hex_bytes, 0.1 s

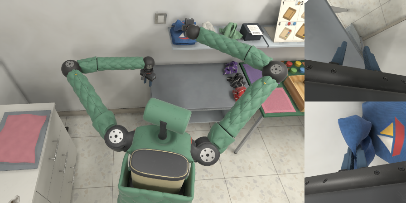R 254 877 1335, -8 37 92, 3 93 -37, 8. L 6 1258 1139, 0 100 0, -79 0 61, 40. Base. Camera 2120, 2 79 61, 100 -3 0

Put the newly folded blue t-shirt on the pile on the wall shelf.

8018127F6800800800F60800800800800800800A30800800800
